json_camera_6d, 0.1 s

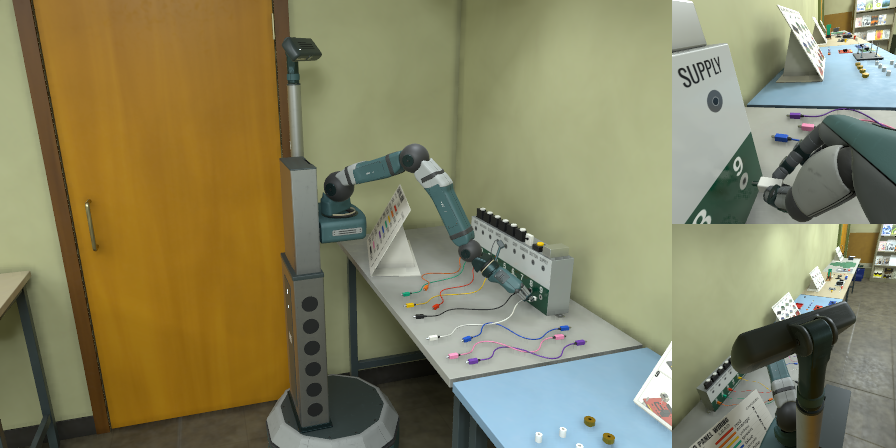R 621 236 1727, 73 59 33, 17 32 -93, 0, tips 16 36 124, 17 58 124, 7 45 63. Base. Camera 812, -3 -95 -30
{"arm": {"position": [0.621, 0.236, 1.727], "rotation": [0.661, -0.739, -0.132, 0.167, 0.316, -0.934], "gripper": 0.000, "thumb": [0.016, 0.036, 0.124], "index": [0.017, 0.058, 0.124], "middle": [0.007, 0.045, 0.063]}, "base": [0.000, 0.000, 0.000]}

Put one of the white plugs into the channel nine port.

{"arm": {"position": [0.626, 0.236, 1.728], "rotation": [0.659, -0.739, -0.139, 0.166, 0.323, -0.932], "gripper": 0.000, "thumb": [0.018, 0.051, 0.118], "index": [0.019, 0.042, 0.118], "middle": [0.007, 0.044, 0.063]}, "base": [0.000, 0.000, 0.000]}
